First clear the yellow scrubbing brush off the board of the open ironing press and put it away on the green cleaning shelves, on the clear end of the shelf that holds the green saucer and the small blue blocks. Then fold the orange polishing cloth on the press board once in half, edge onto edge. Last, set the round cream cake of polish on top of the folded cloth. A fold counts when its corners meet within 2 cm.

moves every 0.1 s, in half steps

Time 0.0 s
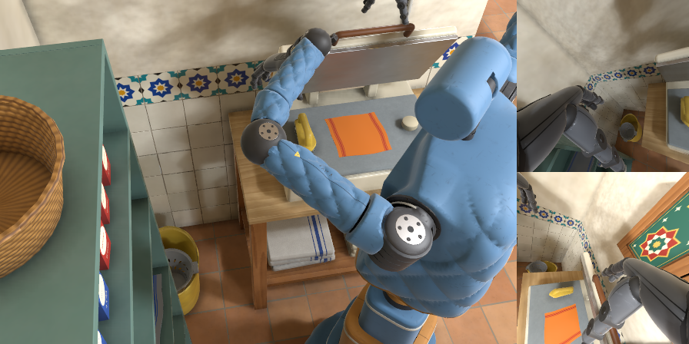C551 R585711567500600500418500557096t517487622i529606624m506607625r482607621e680688553 L512732515500600500582500443096t517513622i529394624m506393625r482393621e501691428

R500496496 L500498496
R500498496
R499500493496502503500
R495504488493504505500
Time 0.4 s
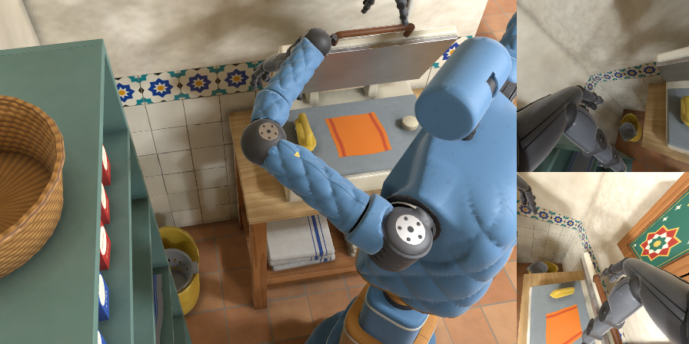C551 R585711567499600498419500558096t517487622i529606624m506607625r482607621e680689553 L511732515500600500582500443096t517513622i529394624m506393625r482393621e501691428

R489506482486504508500
R485510478481508510500
R481512473474510513500e501506503
R477512467466512515500e501508503
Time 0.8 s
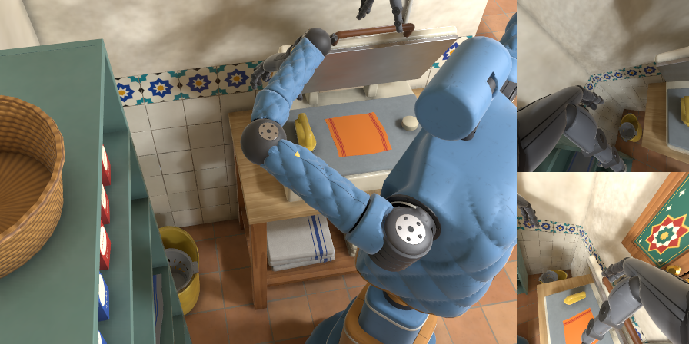C551 R581714562490598482422504563096t517487622i529606624m506607625r482607621e680690553 L511732516500600500582500443096t517513622i529394624m506393625r482393621e501691428

R475512463461516517500e500512504
R472514459455520518500e501520507
R470510456448522519500e501522507
R468508455442524518500e500524509
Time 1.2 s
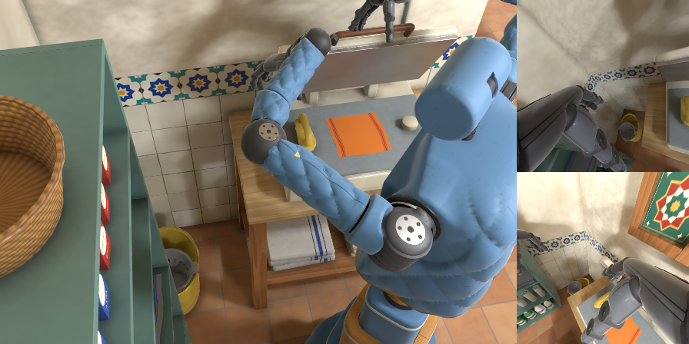C551 R574717552472583451431519570096t517487622i529606623m506607625r482607621e680694555 L512732515500600500582500443096t517513622i529394624m506393625r482393621e501691428

R468504455436528516500e500526509
R466500454429530515500e501524507
R467496456421532513500e498528508
R467492461416534510500e498530508
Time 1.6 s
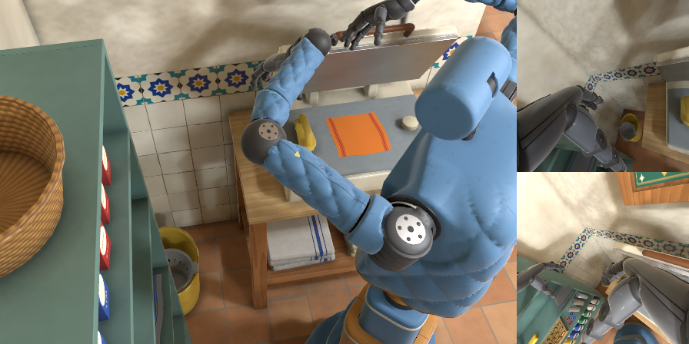C551 R565715543451543424444551565096t517487622i529606623m506607625r482607621e680700556 L512732515500600500582500443096t517513622i529394624m506393625r482393621e501691428

R469488466412536505500e498532508
R469486473407536503500e498534508
R470488483402536500500e496534507
R473490491397534495500e496536507
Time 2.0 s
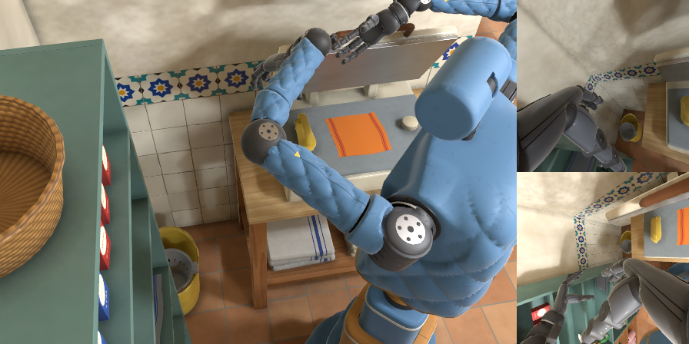C551 R557711539430487430457586527096t517487622i529606623m506607625r482607621e679707558 L511732515500600500582500443096t517513622i529394624m506393625r482393621e501691428

R476496498393534490500
R478502506393532486500
R480508512392530485500
R480520514389528481500
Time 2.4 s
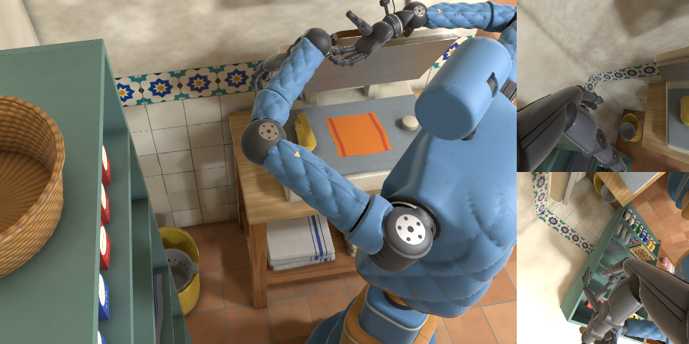C551 R551712543414455476465586462096t517487622i529606623m506607625r482607621e679714559 L511732515500600500582500443096t517513622i529394624m506393625r482393621e501691428

R483530513390526479500
R485536514391524478500
R489544512391522478500
R492548507395520478500
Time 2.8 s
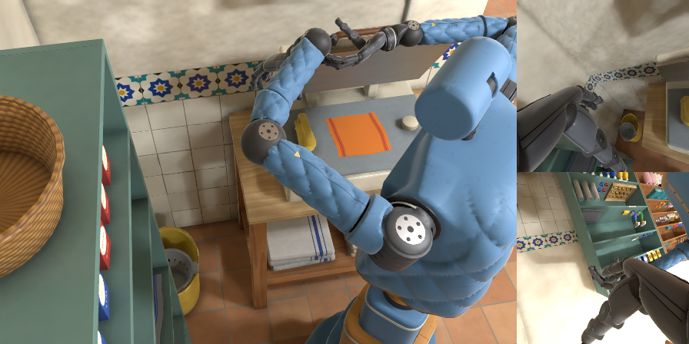C551 R547721548408471526464537414096t517487622i529606623m506607625r482607621e677723560 L511732515500600500582500443096t517513622i529394624m506393625r482393621e501691428

R494556503398518477500
R494558499403518477500
R495560493407516477500
R498558487413516479500
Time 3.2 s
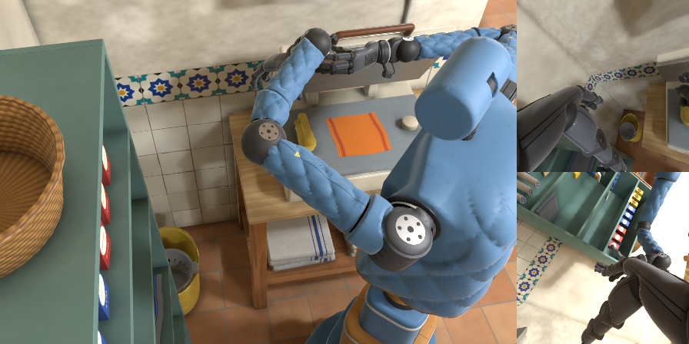C551 R546736549411514544454478414096t517487622i529606623m506607625r482607621e675730559 L511732515500600500582500443096t517513622i529394624m506393625r482393621e501691428

R501556482420516480500e494524499
R503554479426514481500e494518499
R503548479432514482500e494520499
R506544478438512483500e495520497
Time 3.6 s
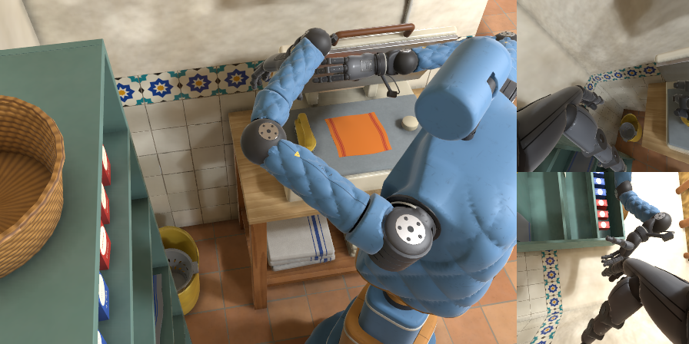C551 R546749545421549536440445442096t517487622i529606623m506607625r482607621e674735559 L512732515500600500582500443096t517513622i529394624m506393625r482393621e501691428

R506538478446510486500e497516498
R506534478454510488500e494512499
R505526480463508488500e494512499
R503520483471506490500e496510500
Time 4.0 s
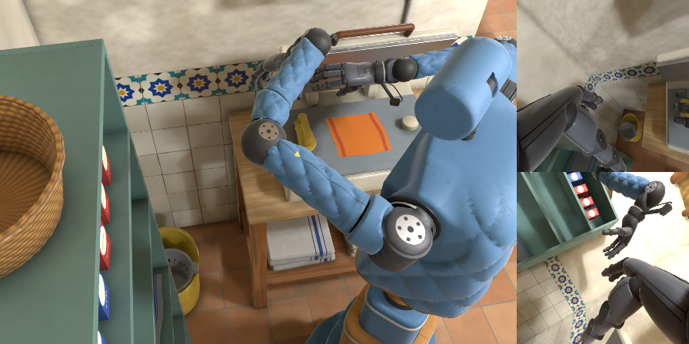C551 R547757541428566522431436466096t517487622i529606623m506607625r482607621e673739558 L512732515500600500582500443096t517513622i529394624m506393625r482393621e501691428

R503514486479506493500e496506500
R503508490487504495500
hold
R502498497497500501500
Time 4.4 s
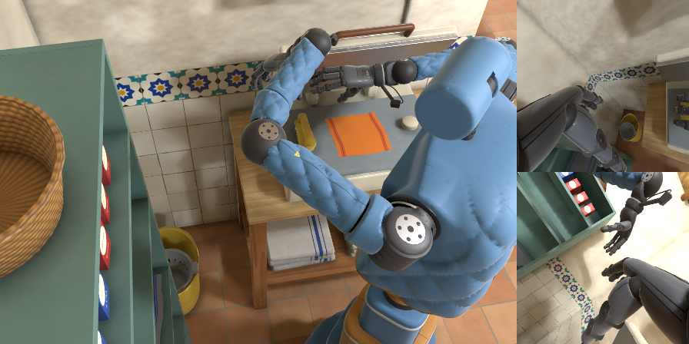C551 R548759540430570517428435474096t517487622i529606623m506607625r482607621e673739558 L512732515500600500582500443096t517513622i529394624m506393625r482393621e501691428

hold
hold
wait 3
R502496492
R502494492
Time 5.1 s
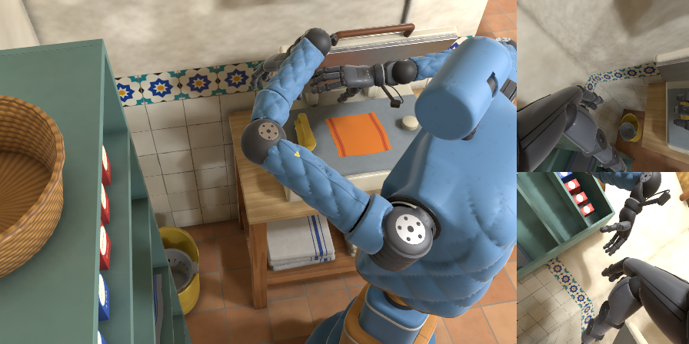C551 R548759539430570517429435474096t517487622i529606623m506607625r482607621e673740558 L511732515500600500582500443096t517513622i529394624m506393625r482393621e501691428

hold
hold
hold
R497520514503502490500t500504501i500496501m500496500r500496500 L489520491510504499500t500496501i500504501m500504500r500505500
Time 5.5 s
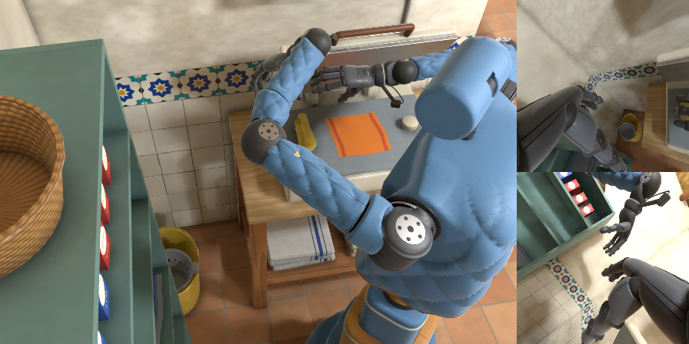C551 R548759539431570517428435474096t517487622i529606624m506607625r482607621e673740558 L511732516500600501582500442096t517513622i529394624m506393625r482393621e501691428

R491544532505504482500t500509502i499491501m500490500r501490500 L475544488522508498500t500491502i499509501m500510500r501510500
R484560544507504476500t500510501i499489501m500488500r501488500 L461562483530510496500t500490501i499511501m500512500r501512500
R480570551507504472500t500512501i499488500m500488500r501489500 L458568481532510495500t500488500i499512500m500512500r501512500
R483572555507506472500t500512500i499488500m500488500r501488500 L460570482534510496500t500489500i499512500m500512500r501512500
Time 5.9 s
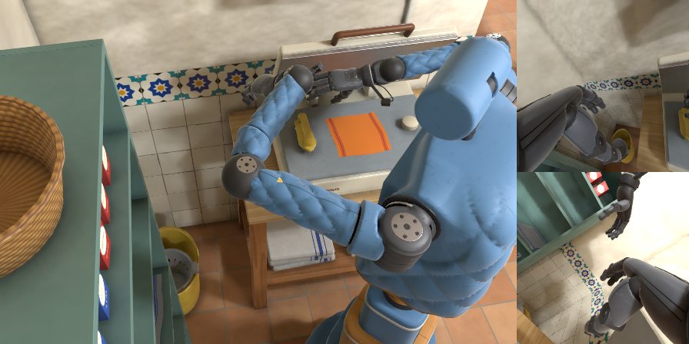C551 R544774551446581523417451474075t517501624i528591625m506593625r483593621e667739561 L503746514503597522577511438075t517499624i528409625m506407625r483408621e492703416

R485574556507506472500t500511500i499489500m500488500r501488500 L463570484534512496500t500488500i499511500m500512500r501512500e467574424
R485574556508506470500t500511500i500495500m500489500r501490500 L464570482534512496500t500488500i499510500m500512500r501511500
R483572555508506470500t500504500i500495500m500495500r500495500 L462570481534512496500t500490500i500504500m500502500r500505500
R482574552507506472500t500503500i500496500m500497500r500497500 L460572482534512496500t500499500m500501500
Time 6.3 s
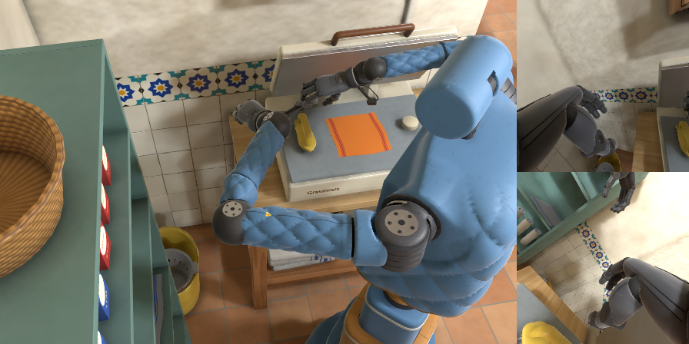C551 R542791564466589529407472476054t517511624i527582625m506581625r484582621e657741563 L495762511509589545572526435051t517486624i527419625m506418625r484419621e486720400

R481574554507506472500t500499500i500499500 L459568484534512496500t500501500i500501500m500501500r500501500
R483574555508506470500t500507500i500497500m500497500 L460568485534512496500t500489499i499508499m500506499
R483572555508506470500t500501500i500499500m500499500 L460570485534512496500t500499500i500502500m500502500
R484570553507506472500t500504500i500496500m500498500 L460572485534512496500t500493500i500504500m500503500r500501500
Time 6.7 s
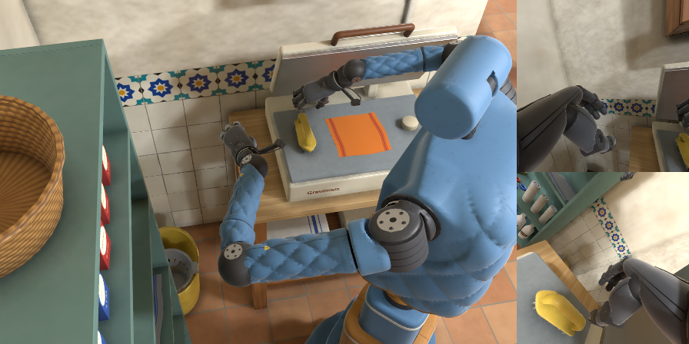C551 R538808576488593534402495479049t517514624i527580625m506579625r484580621e644746564 L486777509517574565567540437044t517482623i526423625m506421624r484420621e489740386

R483566550508506474500t500499500i500500499m500501500 L461570487534512496500t500504500i500497500m500499500
R487554539506504481500i500501500 L461570487534510496500i500498500
R491536527503502486500 L464568487532510495500m500499500
R499518513 L473558487527508497500
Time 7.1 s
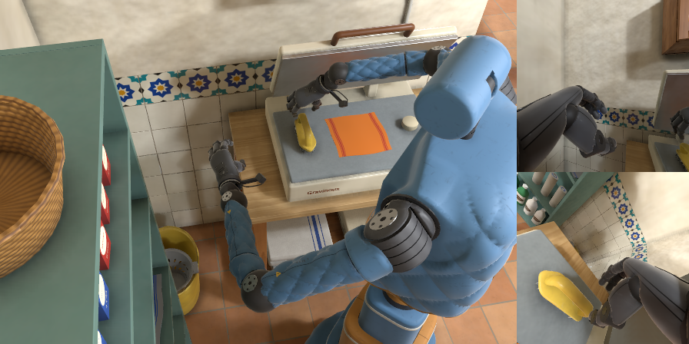C551 R536819585502593537402509481050t517514624i527580625m506580625r484580621e632750562 L478792507525557579563552443048t517485623i526421625m506421624r485421621e500762383

R501502503 L483540490519506499500e542562519
L494520494510502499500e522534515
L499504497
L500494500502500501500
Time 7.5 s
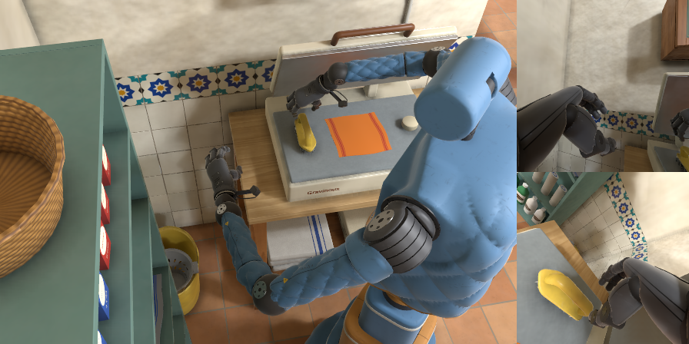C551 R536819585501593538402509482050t517514624i527580625m506580625r484580621e631750562 L476796506526551582563555445048t517485623i526421625m506421624r485421621e506770384

hold
hold
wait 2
L504494497
L505494496
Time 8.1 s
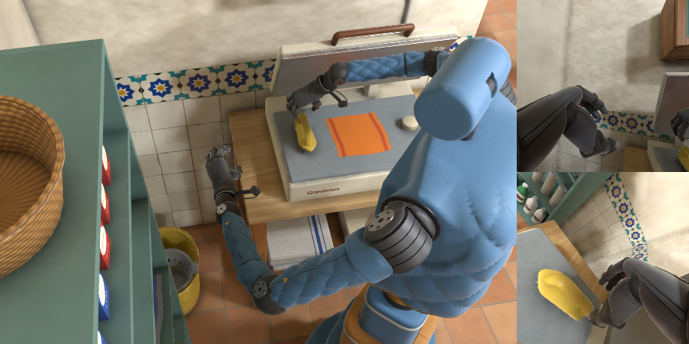C551 R536820585501593538402509482050t517514624i527580625m506580625r484580621e632750562 L476796507526551582562556445048t517485623i526421625m506421624r485421621e506770385

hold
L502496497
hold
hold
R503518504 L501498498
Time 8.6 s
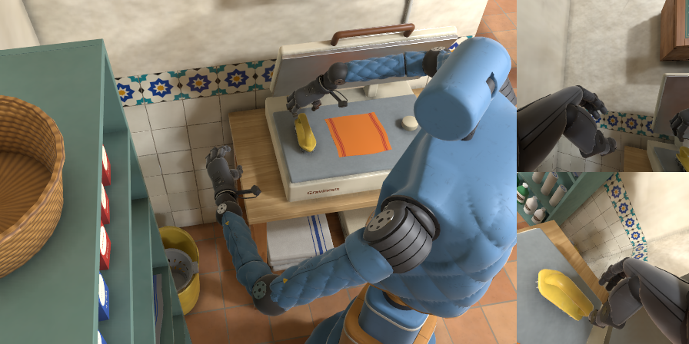C551 R536820585501593538402509482050t517514624i527580625m506580625r484580621e632750562 L476795506526551582562556445048t517485623i526421625m506421624r485421621e506770384

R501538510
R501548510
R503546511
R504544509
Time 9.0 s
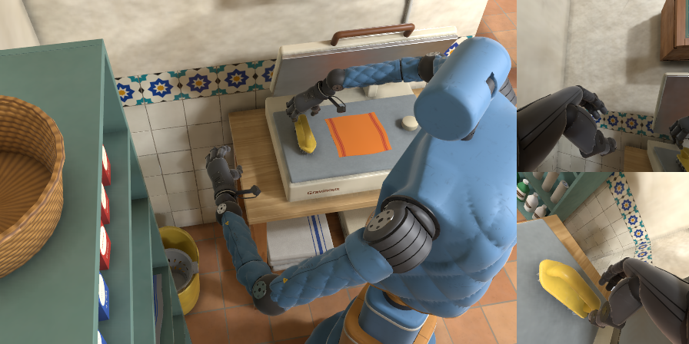C551 R536829587501593537402509482050t517514624i527580625m506580625r484580621e628754560 L476795507526551582562556445048t517485623i526421625m506421624r485421621e506770384

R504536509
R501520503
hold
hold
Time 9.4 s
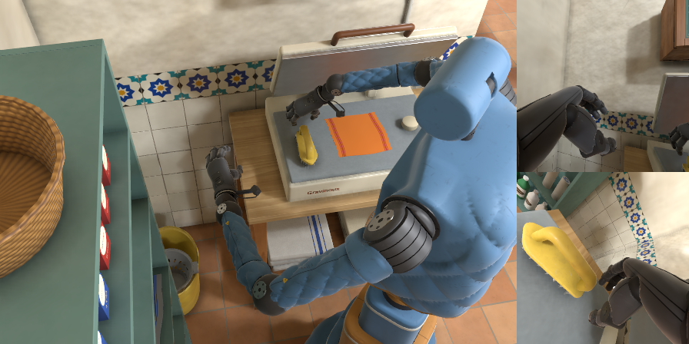C551 R536835589501593538402509482050t517514624i527580625m506580625r484580621e626756558 L476795507526551582562556445048t517485623i526421625m506421624r485421621e506770384

hold
hold
R502470485
R503446467
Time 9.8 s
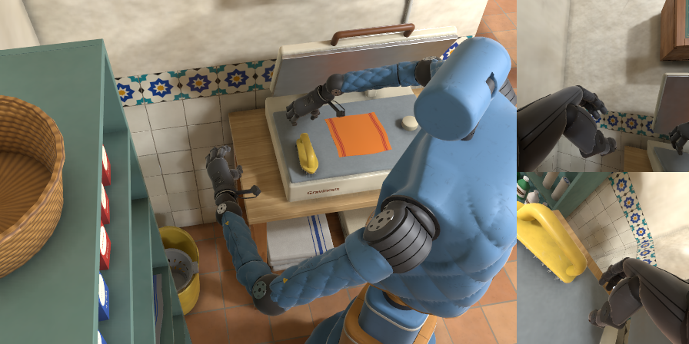C551 R536833588501593538402509481050t517514624i527580625m506580625r484580621e627756559 L476795507526551582562556445048t517485623i526421625m506421624r485421621e506770384

R504446440
R504464415501502498500
R504480403e511508497
R503492405500502500500e504514493
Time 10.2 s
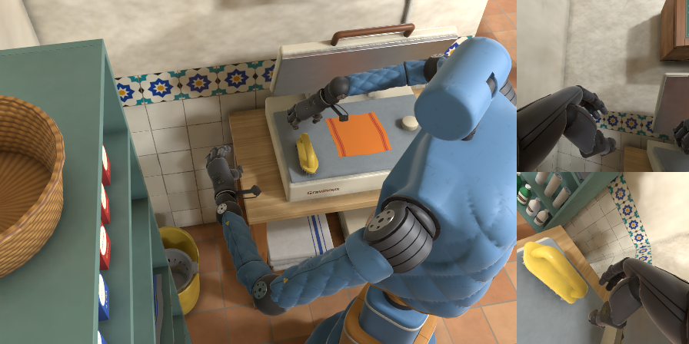C551 R536825572502592538402509482050t517514624i527580625m506580625r484580621e633755560 L476795506526551582562556445048t517485623i526421625m506421624r485421621e506770384

R505520434
R504540465
R504546493
R503538504
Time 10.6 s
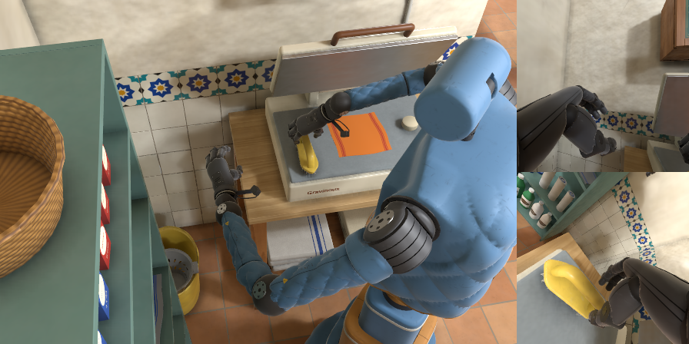C551 R537832563502593538402509483050t517514624i527580625m506580625r484580621e632760557 L476795506526551582562556445048t517485623i526421625m506421624r485421621e506770384

R502522505
hold
hold
hold
hold
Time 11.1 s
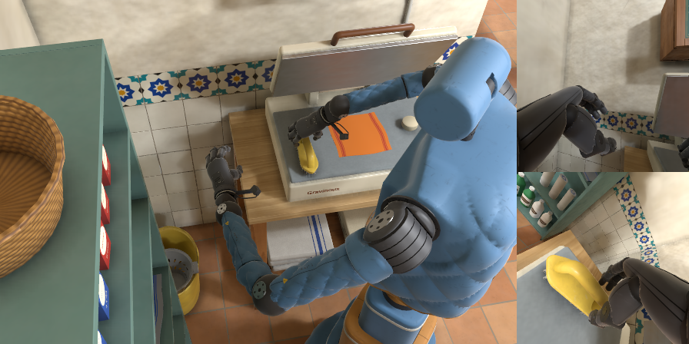C551 R537835564502593538402509483050t517514624i527580625m506580625r484580621e632761556 L476795506526551582562556445048t517485623i526421625m506421624r485421621e506770384

R503498499
R502498501
hold
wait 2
Rt500505500i500495500m500495500r500495500
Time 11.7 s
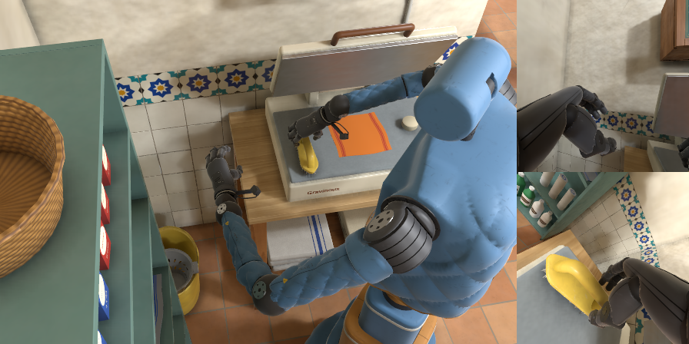C551 R537835564502593538402509483050t517514624i527580625m506580625r484580621e632761556 L476795506526551582562556445048t517485623i526421625m506421624r485421621e506770384

hold
Ri500495500m500495500r500495500
Rt500504500i499495500m500495500r500495500
Rt500504500i499495500m500495500r500495500
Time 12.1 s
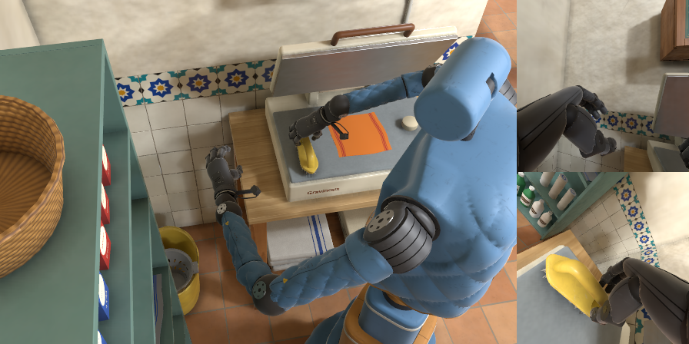C551 R537835564502593538402509483037t517519624i526573625m506573625r485573621e632761556 L476795506526551582562556445048t517485623i526421625m506421624r485421621e506770384

Rt500504500i499494500m500495500r500495500
Rt500505500i499494500m500495500r500495500
Rt500505500i499494500m500495500r500495500
Rt500505500i499494500m500495500r500495500
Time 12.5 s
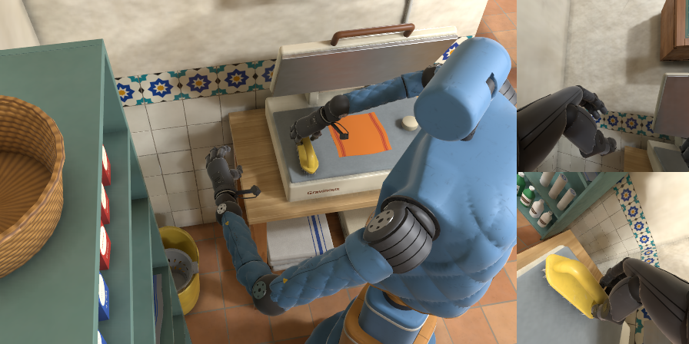C551 R537835564502593538402509483025t517525624i525566625m506567625r486567621e632761556 L476795507526551582562556445048t517485623i526421625m506421624r485421621e506770384

Rt500505500i499494500m500495500r500495500
Rt500501500i500499500m500495500r500495500
Rt500506498i500496498m500499499r501494500
Rt501517495i499491497m500497498
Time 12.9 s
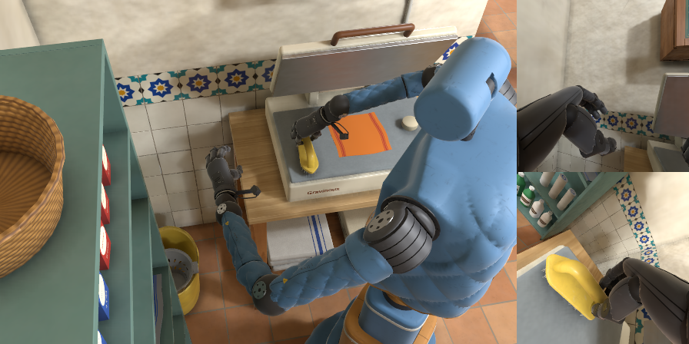C551 R537835564502593538402509483022t517526624i525564625m506565625r486560621e632761556 L476795507526551582562556445048t517485623i526421625m506421624r485421621e506770384

Rt502526491i499486495m500494497
R501478494t503526491i499485495m500492497
R502444485500502500500i499484495r500499500
R492418477500508500500r500495498
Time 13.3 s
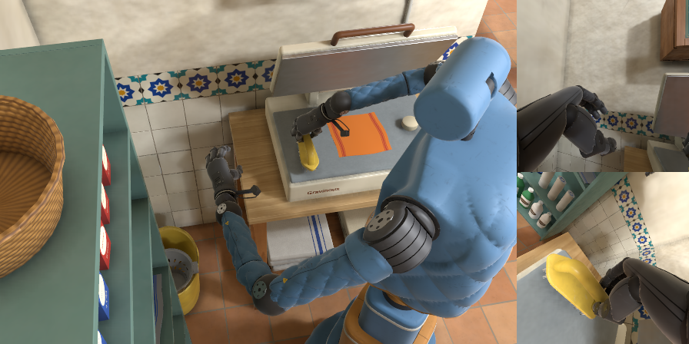C551 R537828562503592538402509484019t517528623i525563625m506565624r486559621e633759557 L476795507526551582562556445048t517485623i526421625m506421624r485421621e506770384

R475410467500518500500
R457424462500526500500
R443448463500532500500
R437472465500538500500e414514470
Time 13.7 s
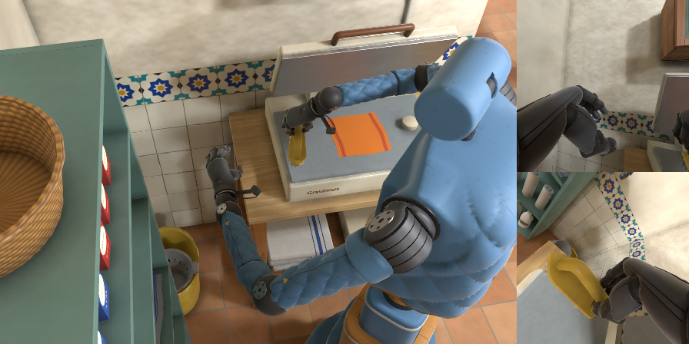C551 R527815555510593536401509505019t517528623i525563625m506565624r486557621e624760556 L476795506526551582562556445048t517485623i526421625m506421624r485421621e506770384

R435478468502538501500
R435480468502538501500r500498499
R438480467500538500500
R438480467500538500500
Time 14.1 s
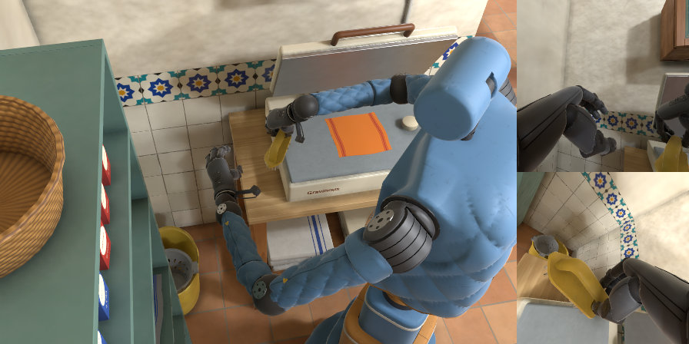C551 R513811549521592532406509534019t517528623i525563625m506565624r486558620e605762547 L476795506526551582562556445048t517485623i526421625m506421624r485421621e506770384

R437480469502538501500
R439480470501536503500
R441480471499536502500
R448482473500532500500
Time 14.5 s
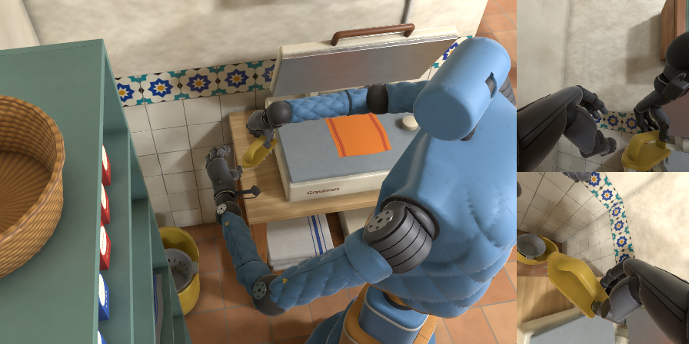C551 R500808542529593525419509558019t517528623i525563625m506565624r486558620e586759533 L476795506526551582562556445048t517485623i526421625m506421624r485421621e506770384

R460484477502524501500
R476488486502514501500
hold
hold
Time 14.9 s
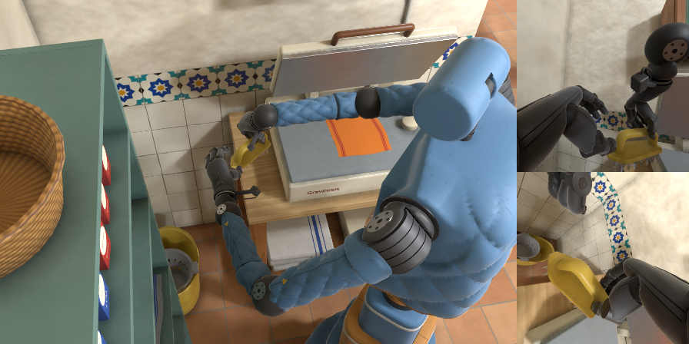C551 R495806539531592523425509566019t517528623i525563625m506565624r486557620e577755525 L476795506526551582562556445048t517485623i526421625m506421624r485421621e506770384

hold
R504498500499500502500
hold
R503496499
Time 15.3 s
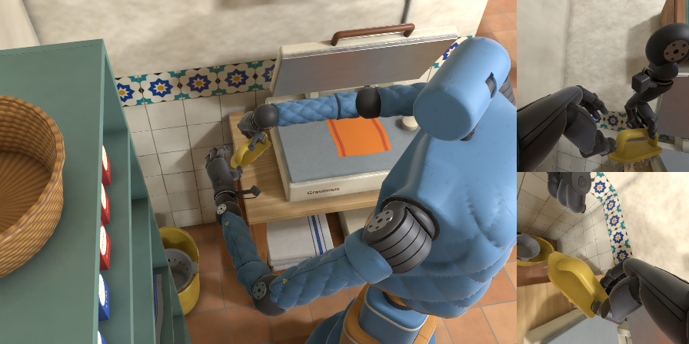C551 R495806539531592523425509565019t517528623i525563625m506565624r486557620e577755525 L476795506526551582563556445048t517485623i526421625m506421624r485421621e506770384

L509502512
L523510533
L535516556
L540522568
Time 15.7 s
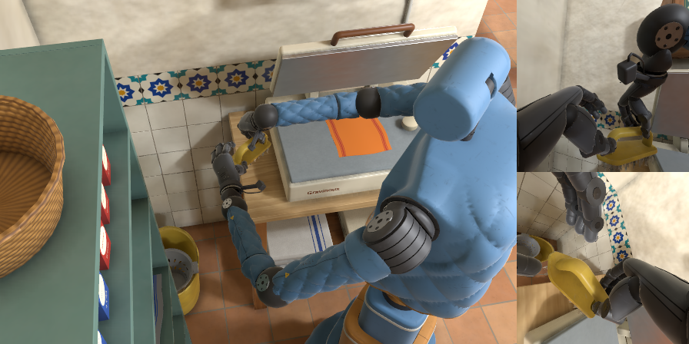C551 R495806539531592523425509565019t517528623i525563625m506565624r486557620e577755525 L481799515527551582562556445048t517485623i526421625m506421624r485421621e508773391

L539526570
L534526563
L524524550
L519520540
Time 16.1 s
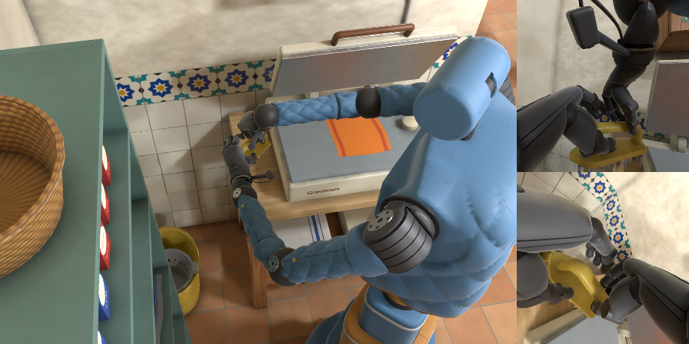C551 R495806540530593523425509565019t517528623i525563625m506565624r486557620e577755525 L487805528527551582562556445048t517485623i526421625m506421624r485421621e515776405

L511512525
L506504510
hold
L504496497
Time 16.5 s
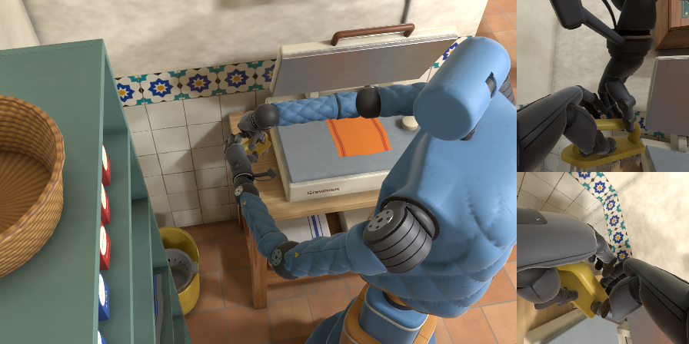C551 R495806540531593523425509565019t517528623i525563625m506565624r486557620e577755525 L487806530526551582562556445048t517485623i526421625m506421624r485421621e517776410

hold
hold
Lt500495500i500505500m500505500r500505500
hold
Lt500495500i500505500m500505500r500505500
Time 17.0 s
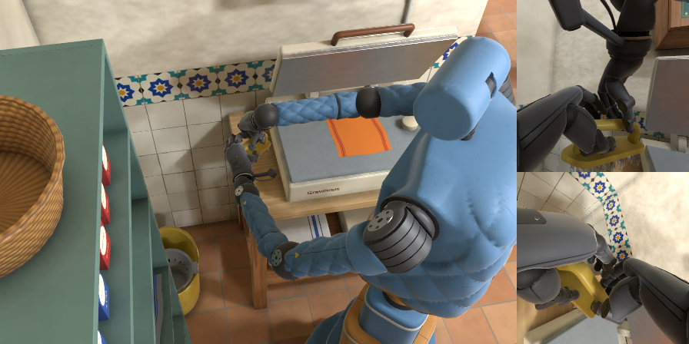C551 R495806540531593523425509566019t517528623i525563625m506565624r486557620e577755525 L488806530526551582562556445041t517482623i526425625m506424624r485424621e517776410

Rt502524492m500491497r500499500 Lt500496500i500505500m500505500r500505500
Lt500497500i500505500m500505500r500505500
Lt500497500i500505500m500505500r500505500
Lt500497500i500505500m500505500r500505500
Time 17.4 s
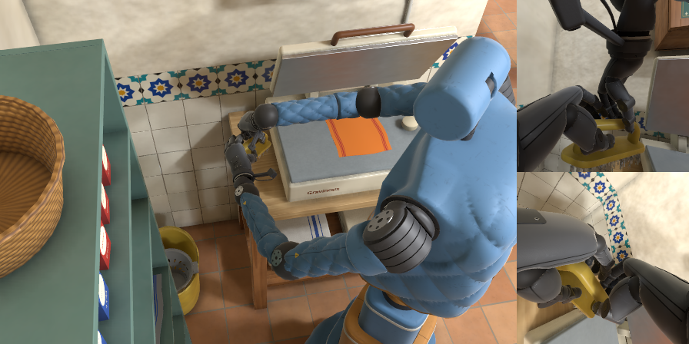C551 R495806540531593523425509565019t517528623i525563625m506565625r486558621e577755525 L488806530526551582562556445032t517478623i526430625m506430624r485430621e517776410

Lt500496500i500505500m500505500r500505500
Lt500496500i500505500m500505500r500505500
Lt500496500i500505500m500499500r500505500
Lt500496500i499505500m500499500r500505500
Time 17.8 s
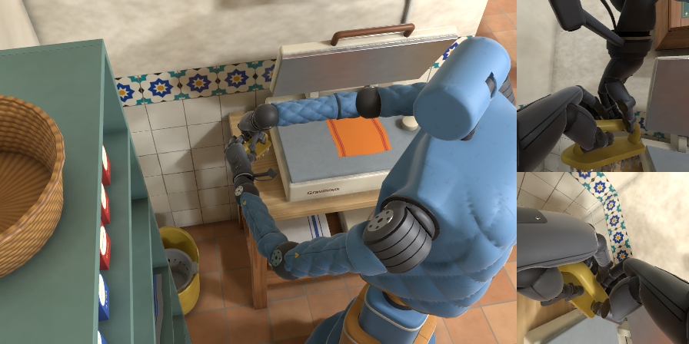C551 R495806539531592523425509565019t517528623i525563625m506565625r486558621e577755525 L488806530526551582562556445023t517474623i525436625m506434625r486436621e517776410

Lt500496500i500500499r500505500
Lt500496500i500499499r500505500
Lt500496499i500505499m500502500r500502500
Lt501488497i499512498m500504499
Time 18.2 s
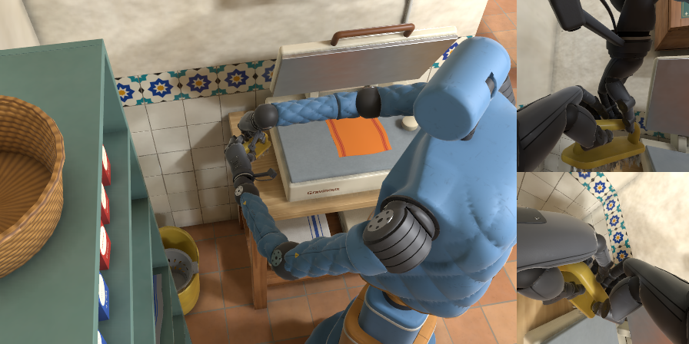C551 R495806540531592523425509565019t517528623i525563625m506565625r486558621e577755525 L488806530526551582562556445020t517471624i525435625m506433625r486442621e517776410

Lt501484495i499515496m500506498
Lt502484495i499513496
Lt502483495i499513496m500506498r500502500
hold
hold
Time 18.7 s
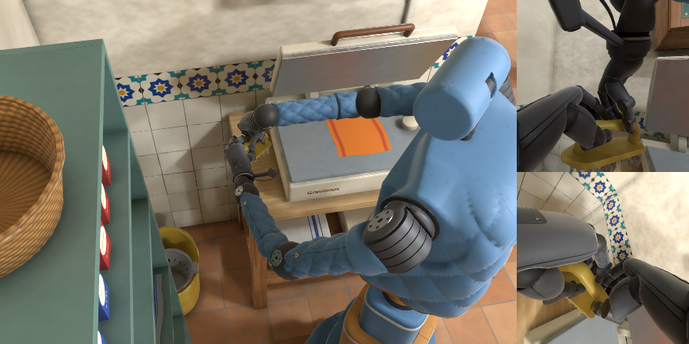C551 R495806540531592523425509565019t517528623i525563625m506565625r486558621e577755525 L488806530526551582562556445017t516470623i525438625m506435624r487443621e517776410

Rt501513497i499492498m500495498
Rt500501500i500499500m500499500r500499500
Rt500499500i500501500m500501500r500501500
Rt500499500i500501500m500502500r500503500
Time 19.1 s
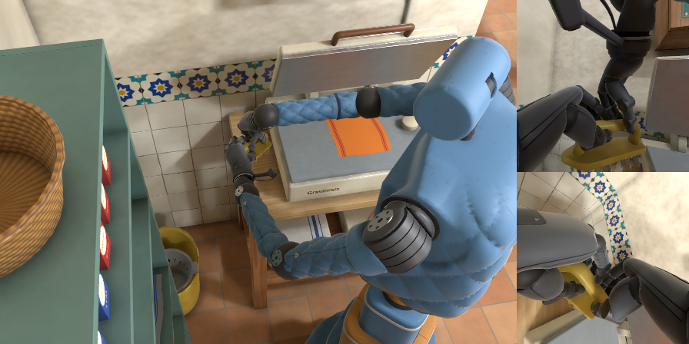C551 R495806540531593523425509565023t517526624i525565625m506566625r486558621e577755525 L488806530526551582563556445017t516470623i525438625m506435625r487443621e517776410

Rt500499500i500502500m500502500r500504500
Rt500498500i500502500m500503500r500504500
Rt500492500i501509499m500508500r499513500
Ri501511499r499513500
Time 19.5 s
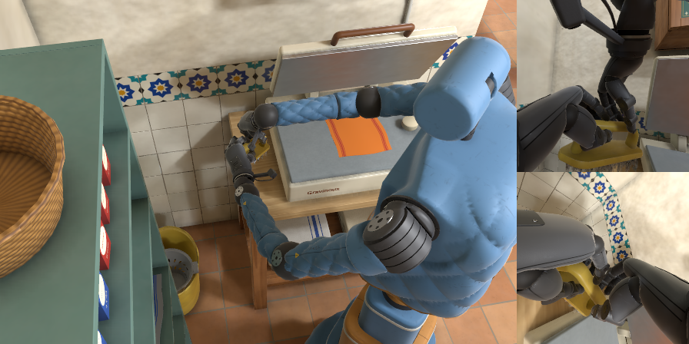C551 R495806540530593523425509565034t517521624i526571625m506572625r486567621e577755525 L488806530526551582563556445016t516470623i525440625m506435625r487443621e517776410

Rt500495500i501508499r499511500 Lt504483495
Ri500502500
hold
hold
Ri500499500
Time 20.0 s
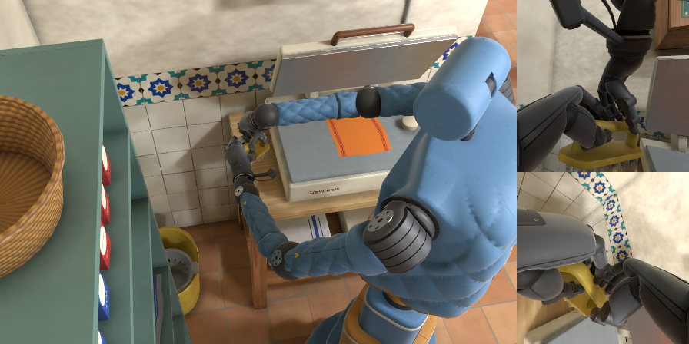C551 R495806540530593523425509565040t517518624i526576625m506575625r485575621e577755525 L488806530526551582562556445016t517470623i525440625m506435624r487443621e517776410

hold
R502480501
R501450503
R511430518
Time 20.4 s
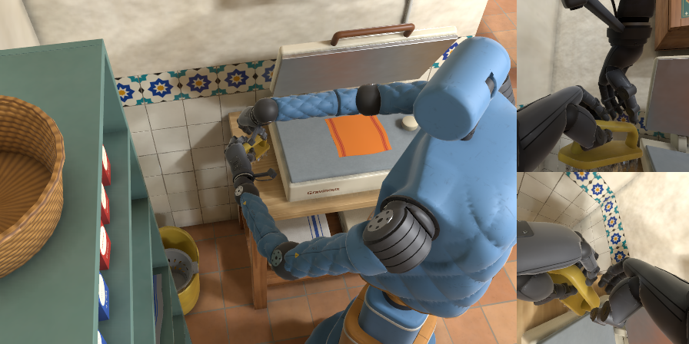C551 R495800540530593523425509565040t517518624i526575625m506575625r485575621e577754526 L488806530526551582562556445016t517470623i525440625m506435624r487443621e517776410

R532430541e520478550
R556444559500502500500
R574466565499504502500
R586490555498508503500 L497488485500496500500
